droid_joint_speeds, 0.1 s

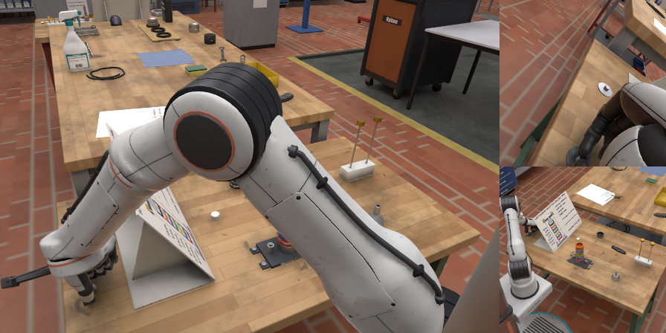R joints -49 40 102 -76 33 97, 549 436 2, 0 0 -100, 100 4 0, 0, tips 24 52 155, 26 80 157, 9 62 98, -14 58 87, -30 57 79. Torso joints 505. Base. Camera -100 295 725, 78 -30 -55, -34 -94 3

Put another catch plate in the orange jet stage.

[0.00, -0.03, 0.01, 0.04, 0.01, -0.05, 1.00, 0.000, 0.000, 0.000, 0.000, 0.000, 0.000, 0.001, 0.003, -0.012, 0.000, 0.000, 0.000, 0.000, 0.000, 0.000, 0.000, 0.000, 0.000, 0.00]
